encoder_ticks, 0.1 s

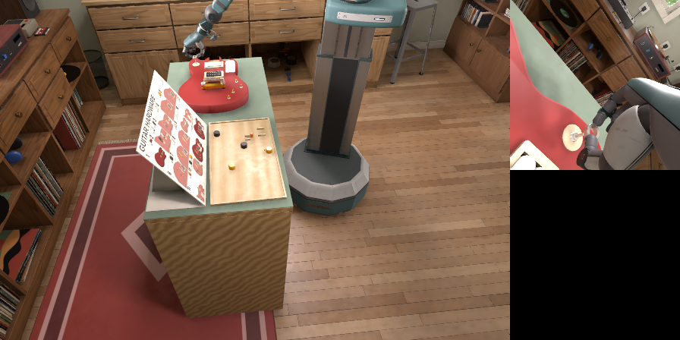R joints 82 72 68 2 -15, 164 -698 939, -15 -5 -99, 34 -94 0, 7, tips 17 31 107, 18 62 108, 7 44 67. Torso joints 844. Base. Camera 1562 -25 1728, -67 -19 -72, -25 97 -2
2981,2871,2818,2072,1878,7,17,31,107,18,62,108,7,44,67,844,0,0,2048

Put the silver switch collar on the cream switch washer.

2981,2878,2803,2093,1884,4,18,32,105,18,59,107,7,44,67,844,0,0,2048
